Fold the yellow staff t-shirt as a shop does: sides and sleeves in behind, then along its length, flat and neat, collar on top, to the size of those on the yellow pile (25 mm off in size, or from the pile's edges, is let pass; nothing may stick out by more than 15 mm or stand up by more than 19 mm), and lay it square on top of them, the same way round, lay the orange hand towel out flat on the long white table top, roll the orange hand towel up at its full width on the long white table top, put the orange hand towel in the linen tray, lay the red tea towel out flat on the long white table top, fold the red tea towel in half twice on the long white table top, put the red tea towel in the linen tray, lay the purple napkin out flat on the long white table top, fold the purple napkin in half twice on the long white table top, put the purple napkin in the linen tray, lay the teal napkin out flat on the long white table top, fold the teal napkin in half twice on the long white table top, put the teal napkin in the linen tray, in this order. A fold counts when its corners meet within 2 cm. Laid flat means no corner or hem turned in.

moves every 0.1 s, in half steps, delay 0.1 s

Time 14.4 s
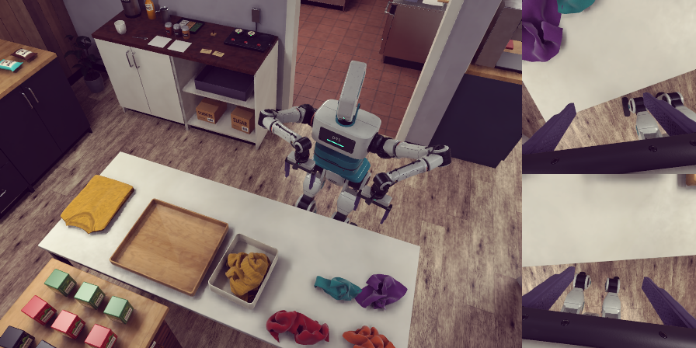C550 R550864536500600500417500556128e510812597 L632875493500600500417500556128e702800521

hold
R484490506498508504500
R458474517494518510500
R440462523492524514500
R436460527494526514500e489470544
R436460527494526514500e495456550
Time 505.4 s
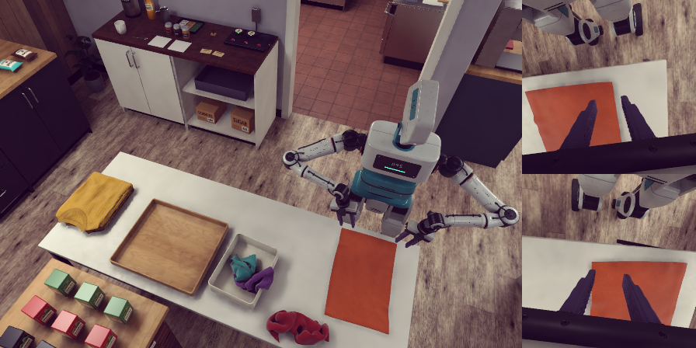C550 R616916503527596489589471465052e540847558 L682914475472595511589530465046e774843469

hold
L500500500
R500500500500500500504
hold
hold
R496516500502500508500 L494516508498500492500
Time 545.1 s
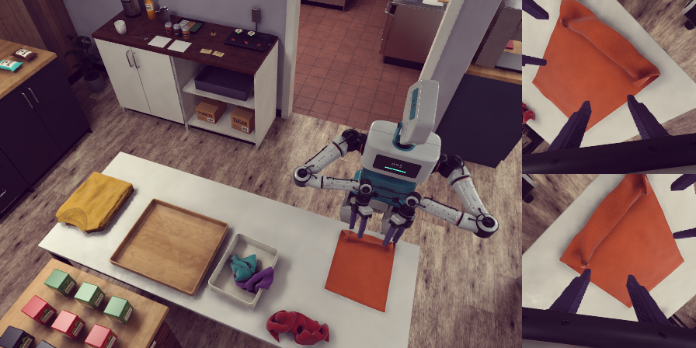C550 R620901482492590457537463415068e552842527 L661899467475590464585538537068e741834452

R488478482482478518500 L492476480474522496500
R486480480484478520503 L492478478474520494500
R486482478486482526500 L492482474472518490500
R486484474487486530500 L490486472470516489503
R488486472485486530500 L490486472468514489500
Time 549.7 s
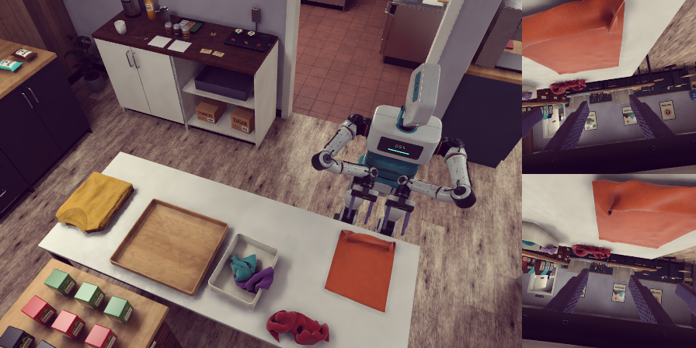C550 R620890491466534413593500464077e577835543 L664889475466535413593500463077e724827483

R500544500e502542500 L500542500e498542502
R500540500e500538500 L500540500e498538500
R500532500e500532500 L500534500e500534500
R500532500e500532500 L500534500e500532500
R500532500e500532500 L500532500e500532500
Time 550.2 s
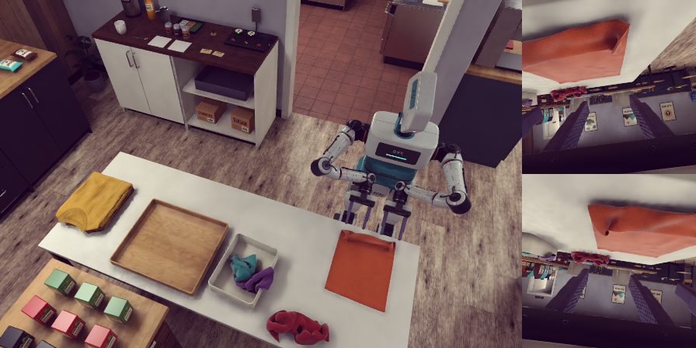C550 R620901491466534413593500464077e577845543 L664900475466535413593500463077e724837483

R500532500e500532500 L500532500e500532500
R500532500e500532500 L500530500e500532500
R500528500e500530500 L500528500e500530500
R500530500e500530500 L500530500e500532502
R500532500e500532500 L500532500e502534500
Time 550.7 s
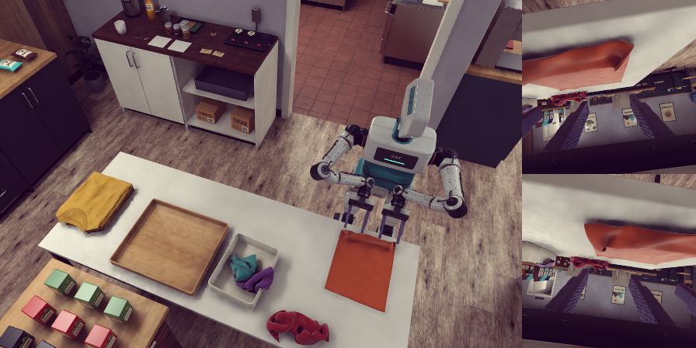C550 R620910491466534413593500464077e577854543 L664909475466535413593500463077e724846483

R500526500e498528500 L500526500e502528500
R500512500e498518502 Le504514500
L500502500
hold
L500502500
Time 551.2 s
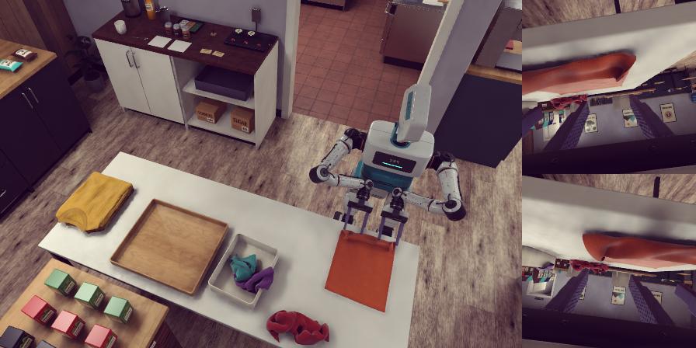C550 R620913491466534413593500464077e577858543 L664912475466535413593500463077e724850483

hold
R500502500500500500490 L500502502500500500489
R502512502 L502512508
R502524502500500500479 L504524516500500500478
R502530502 L504532520
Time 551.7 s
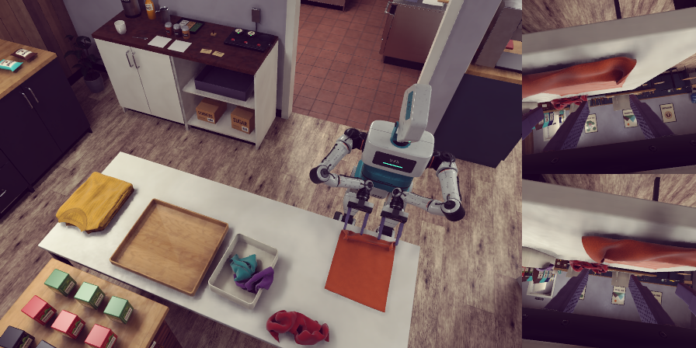C550 R621915491466534413593500464077e577860543 L664915477466535413593500463071e723853483

R502530500 L504532522498502500500
R502526498 L502528512
R500522498 L500524502498500500500
R498522498498500500500 L498522496
R498520496e500524506 L498520494498500502500
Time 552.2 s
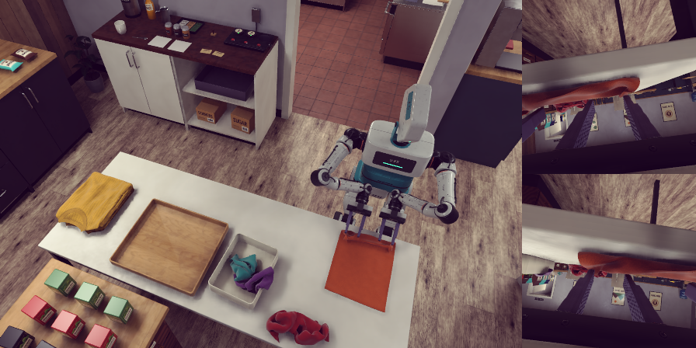C550 R621922491466534412593500463056e579865542 L665922479465533412593499463055e719859484

R496514484496500502500e492528512 L494514484496500502500
R492510474492500504500e488528514 L490508472494500502500
R487508468490500502500e486528518 L485506464492500504500e508508498
R487506468492500502500e486526520 L485506462492500504500e518520498
R488506472494498502500e488520516 L487506466494500502500e526524498
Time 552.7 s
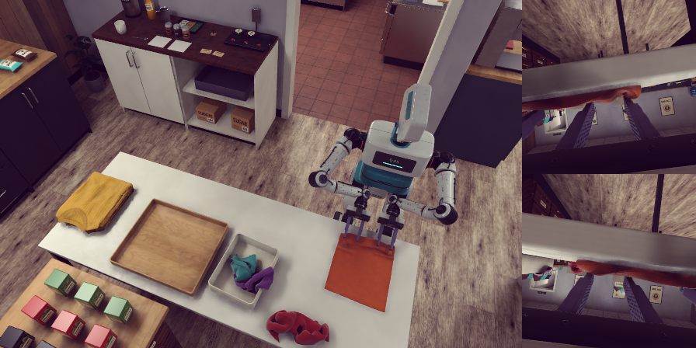C550 R618925484464527411593500463056e576872546 L662924472464526410593500463055e721862484

R490506474496498502500e490514512 L490506470496500502500e528524498
R490504474496500502500e492512510 L490506472496502502500e528524498
R490504476496500500500e494512510 L490506470496502502500e528522500
R492506476496500500500e494512510 L490506470e528524500
R490506474e496510510 L488506470498500500500e528524502
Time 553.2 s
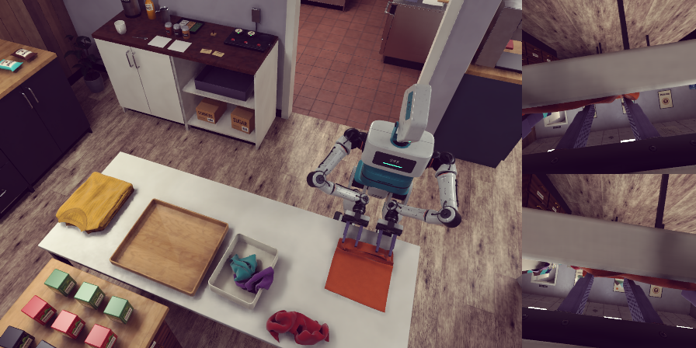C550 R616925477464522409593500463056e575876549 L658925464464521409593500463054e728869484

R490506472500498500500 L489508468e526522502
R488506472500498500500 L487508466e526518502
R487506468 L487508464e520508500
R487508466 L487506464
R487508468 L485506464
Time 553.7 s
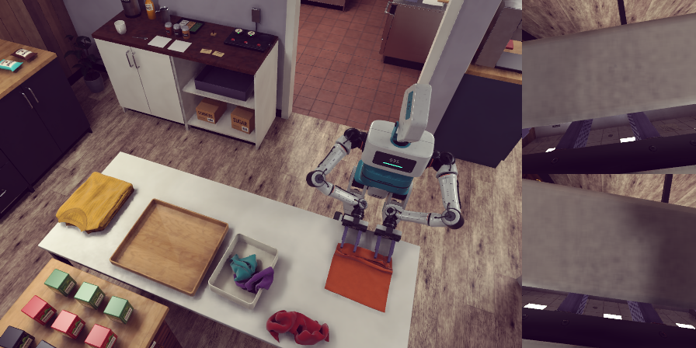C550 R613925469464520409593501464055e574876549 L655925455464520409593499463054e732872484

R488508470 L485508464
R492508480 L492508476
R498506492 L498506490
hold
hold
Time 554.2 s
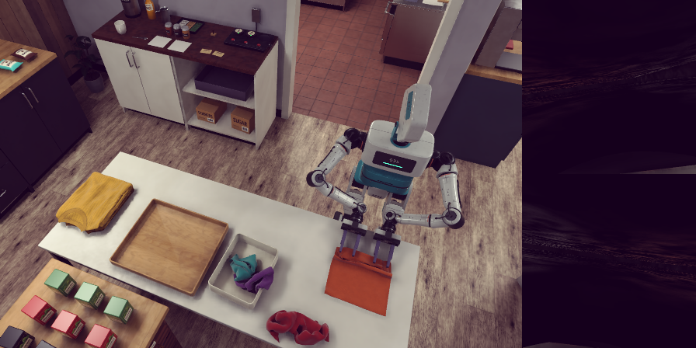C550 R611925465464520409593501464056e574875549 L653925451464520409593499463054e732871484

hold
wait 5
R504506512 L506506512
R510504526504500498500 L510504526504500500500
R515500534 L513504534
R515498536504500498500 L515502536504500500500
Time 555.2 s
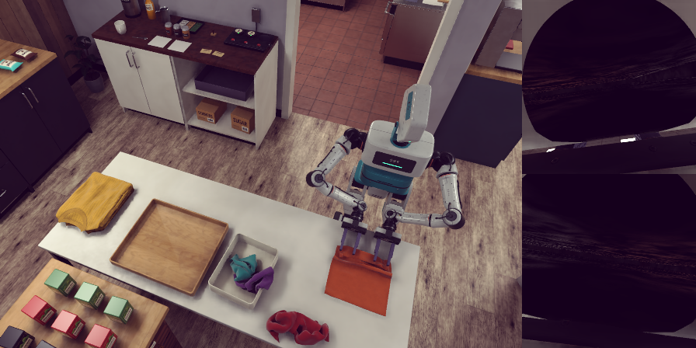C550 R613925470464521409593501464055e574875550 L655925455464521409593499463055e733871484

R517500540504500496500 L517502542506500498500
R519500546504500496500e500502500 L519502548506500498500
R519500548506500498500 L521500550506500498500e496504502
R519500546 L519500548
R517500544504502498500 L515500544504500498500
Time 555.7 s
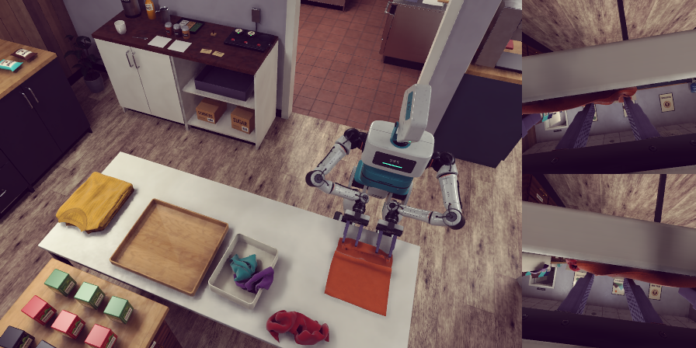C550 R618925482465526410593500464056e574876550 L660924467464525410593499462055e733873484

R515500542504502498500 L515502540504500498500e504522506
R515500540504500498500 L515500536504498500500e512530508
R515500536504500498500e502518508 L513500532504498500500e508524508
R508496522e498522512 L506496520e502510504
R502492506502500500500e494514512 L502492506502500498500
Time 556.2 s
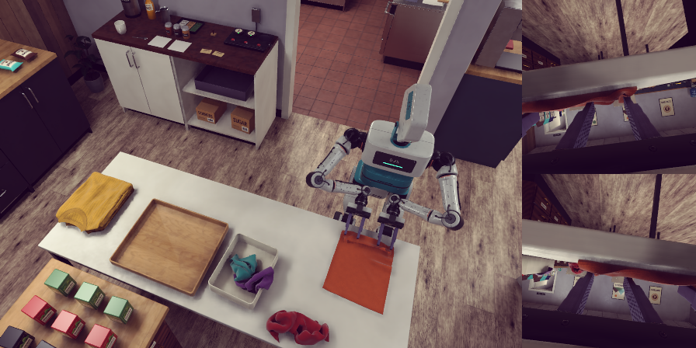C550 R621924491465529411593500464056e574881552 L663924476464529411593500463055e735878486

R500482498504500500500 L500480500506500498500
R498470496508500498500 L498470496508500498500
R498466496510500496500 L498466496508500496500
R498468496510500496500 L498466496510500496500
R498466496510500496500 L498466496510500496500
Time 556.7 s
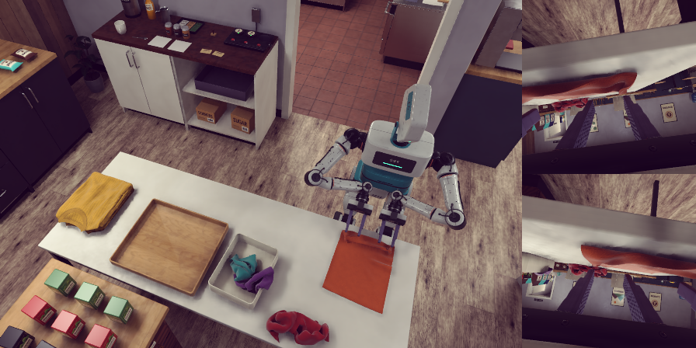C550 R621917491466537413593500464056e571876553 L663916475465537414593499463055e737872484

R500468498508500496500 L500468496508500498500
R500480498504500498500 L500482498506500498500
R500494498502500500500
hold
L500500500
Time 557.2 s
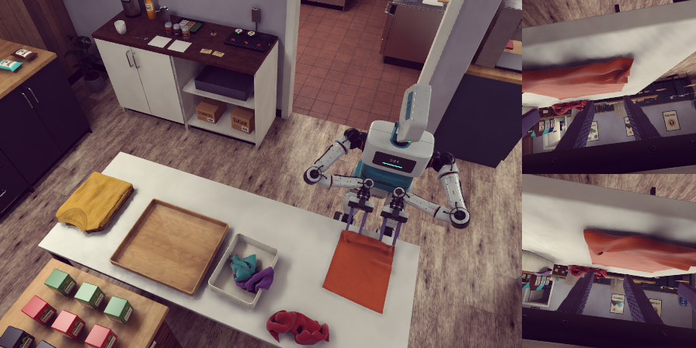C550 R621913490467541415593500464056e570873553 L663912475466541415593500463055e739869483

hold
hold
R498502500 L498500498
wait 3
R500502498502486500505 L500502500502514500504
R502502498504472500500 L500504500504530498500
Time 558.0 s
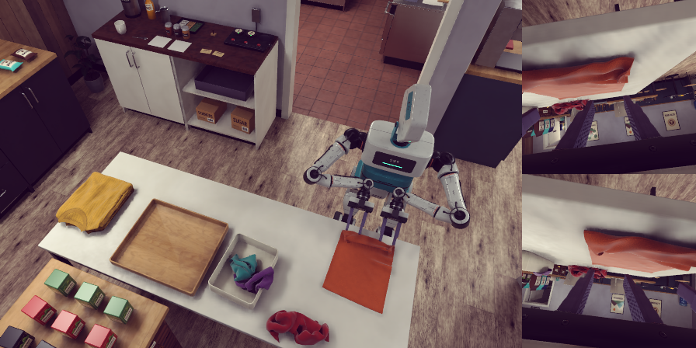C550 R621913490468541415594500465056e568872555 L662912475465541416592500461055e742867483

R504500502504466498500 L502502502504534498500
R504500502504464498507 L502500504504534498500
R502502502504464500500 L500502504504534498500e584460517
R502502502504466500503 L500502502502536498500e582458523
R502502502504466500500 L500502502502536498500e578464527
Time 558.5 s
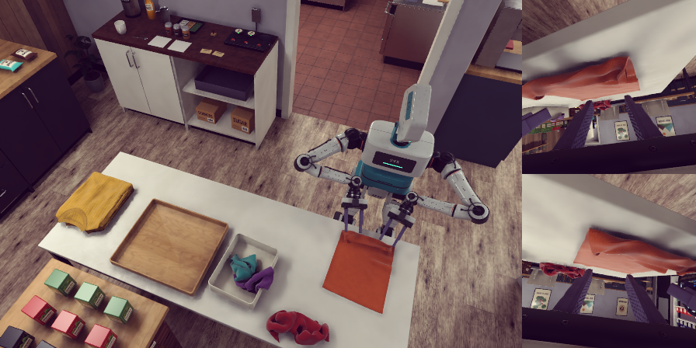C550 R621913490496545411600501496066e554861574 L662913475441545432575500434059e764857486

R502502502504464500500 L500502504502534498500
R502500502502464498500 L498500504502534500500
R502500502500466498505 L498500502502534500503
R502502502500466500500 L500502504500536500500
R502502502500466500500 L500502504500536502504
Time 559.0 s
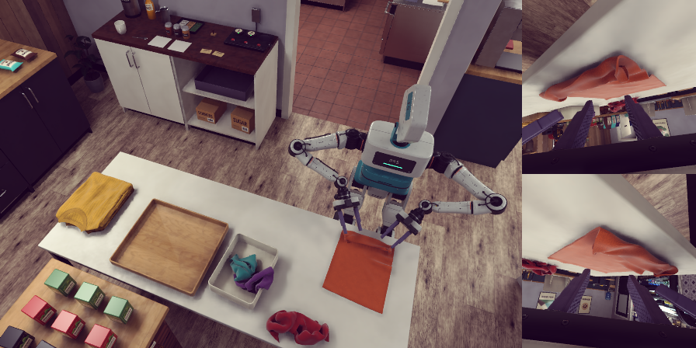C550 R622914490525546415596500529071e549855592 L662913475423546455550499414059e782851495

R502502502498466498500 L500502504500534502500
R504502502496464496505 L498500504500534504500
R502502502496464496500 L498502504500534504500
R502502502496466498503 L500504504500534504503
R502502502496466496500 L500502502498534506500
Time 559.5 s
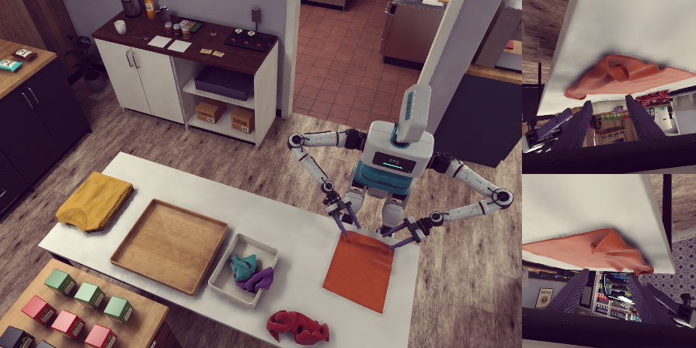C550 R622914491552543426581500558079e549853597 L662913475412543482520500402066e788853499

R502502502496466494500 L500502504500534508500
R502502504496466494500 L500502504500534508500
R502502504494466494505 L500502504500536508500
R502502502494466492500 L500502504502536508500
R502502500496466492500 L498502504502534510503
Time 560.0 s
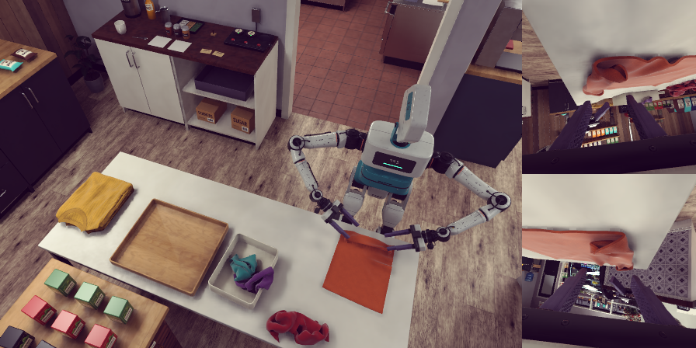C550 R623915492575537445559500581083e549856591 L662914476408537512487500401066e785861498

R502502500496466492500 L498500502502534510500
R502500502496468492500 L500500502502530510500
R502500502496480494500 L500500502502518506500
R502500502498494498505
L500498502
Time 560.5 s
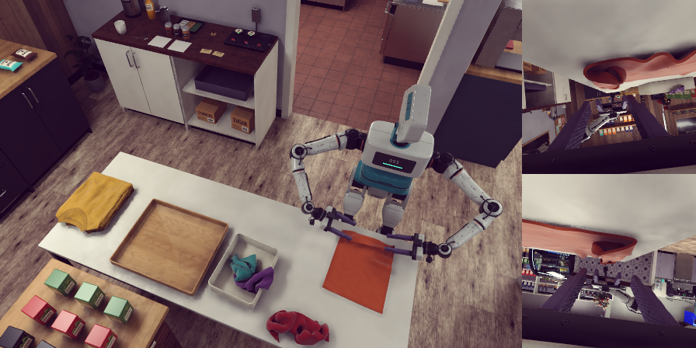C550 R623915492589530465536500593083e552860581 L662914476411530536463500407069e778865493

L500500502500500500500
hold
hold
R500500500500500500497
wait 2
R504512498500500498509 L496512500500500502505
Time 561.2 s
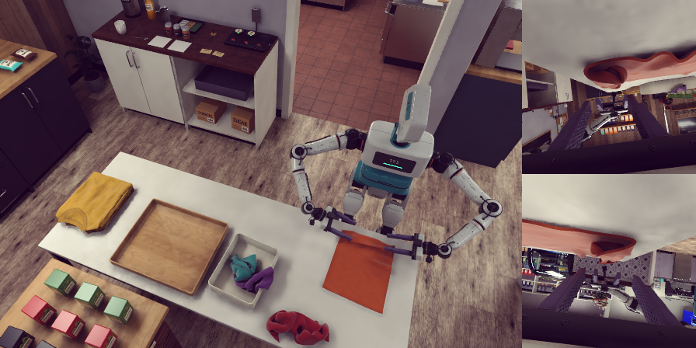C550 R623915492589530465536500593088e552860581 L662914476411529536463500407069e778865493

R508526496500500498514 L490524502500500502511
R510532494500500498504 L488532504
R510530494498500498500 L490532504500500502500
R508528496498500498500 L492530504
R506526498 L494526502500500502500
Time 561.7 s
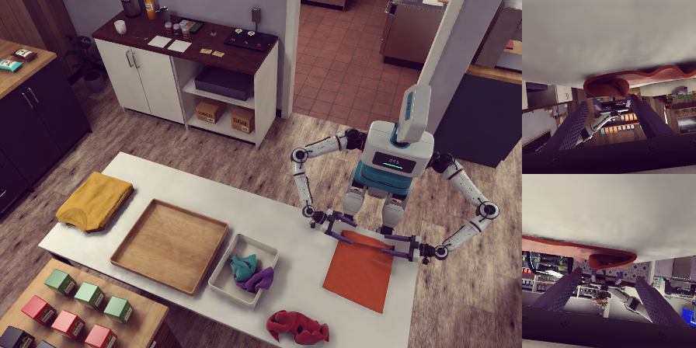C550 R625922491590528465536500593089e553865578 L659921477411528536463500407080e775871493

R504524498500502498500 L496524502502500502500
R504522500500500498487 L496524502502500502488
R504514502500500498500 L498514502
R502504504500500500490 L500504504500500500476
R500500506500500500490
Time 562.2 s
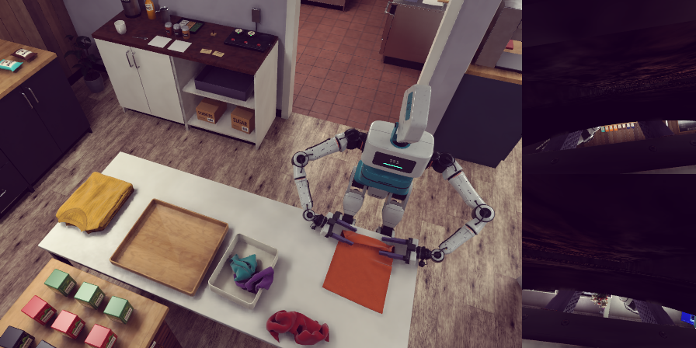C550 R627927491590526465536500593068e554869577 L658927478411526536462500407058e773874493

R500500506500500500490 L502500504500500500490
R502500506500500500490 L502500504
R504500506500500500490 L502500504500500500490
R504500506500500500490 L502500504500500500490
R502500506500500500490 L502502504500500500490
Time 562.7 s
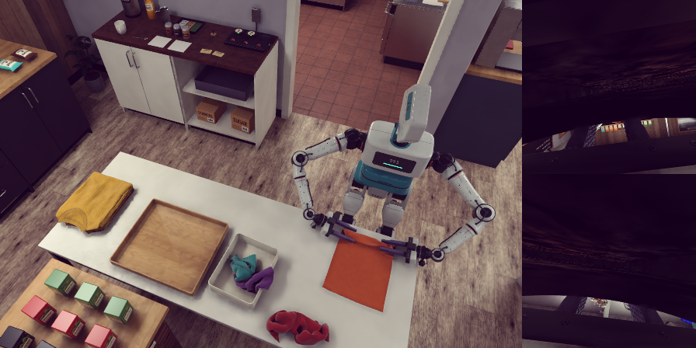C550 R627927492590526465536500593056e554868578 L659926479410526536463500407036e774874493

R502500506500500500490 L502502504500500500490e502492500
R502502506500500500490 L504502504500500500490
R502502506500500500490 L502502504500500500490
R502500506500500500490 L502504504500500498490
R500500504500500500490
